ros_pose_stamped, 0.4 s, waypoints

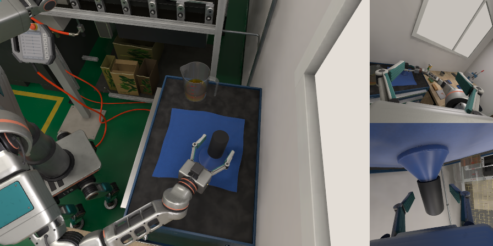R 654 -584 100, 92 35 -14, -36 93 -1, 105. L 354 -50 531, 20 -98 -7, -95 -21 25, 144. Camera 335 -862 949, 28 43 -86, 83 -56 -1
right_pose: {position: {x: 0.6544, y: -0.5842, z: 0.1003}, orientation: {x: -0.140, y: 0.743, z: 0.117, w: 0.644}}
right_gripper: {position: 0.1054}
left_pose: {position: {x: 0.3537, y: -0.0503, z: 0.5310}, orientation: {x: 0.620, y: -0.388, z: 0.470, w: 0.494}}
left_gripper: {position: 0.1440}

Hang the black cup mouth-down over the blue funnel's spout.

right_pose: {position: {x: 0.6001, y: -0.6041, z: 0.1590}, orientation: {x: -0.149, y: 0.781, z: 0.111, w: 0.597}}
left_pose: {position: {x: 0.3530, y: -0.0500, z: 0.5312}, orientation: {x: 0.620, y: -0.388, z: 0.470, w: 0.494}}
